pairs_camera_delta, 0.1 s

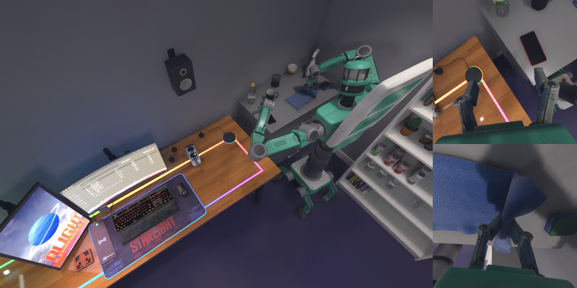R 828 -484 1976, 18 49 85, 80 -57 16, 8. L 330 -235 1675, -4 9 100, 98 -17 5, 97. Base. Camera 1581, -6 -57 -82

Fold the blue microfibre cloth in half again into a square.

R: position x=-43 y=+16 z=-26 rotation rx=+3.8 ry=+4.8 rz=-3.6 grip=-4 | L: position x=+0 y=+0 z=+0 rotation rx=+0.1 ry=+0.1 rz=+0.0 | base forward=+0 left=+0 turn_left=+0.0
